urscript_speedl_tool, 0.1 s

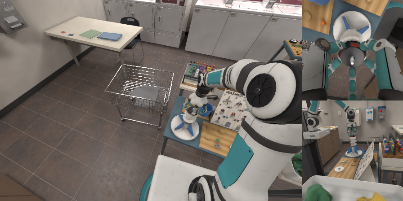R 279 655 442, 1 100 -1, -84 0 -54, 62, tips 0 -39 147, 37 -12 146, 23 31 147, -23 31 146, -37 -12 146. Base. Camera 1644, 0 79 62, 100 0 0

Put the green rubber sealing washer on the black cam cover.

speedl(in_tool([-0.007, -0.001, -0.055, 0.00, 0.00, 0.00]), a=5)
rq_move(154)
set_thumb([0.000, 0.000, 0.000])
set_index([0.000, 0.000, 0.000])
set_middle([0.000, 0.000, 0.000])
set_ring([0.000, 0.000, 0.000])
set_little([0.000, 0.000, 0.000])
set_base([0.000, 0.000, 0.00])
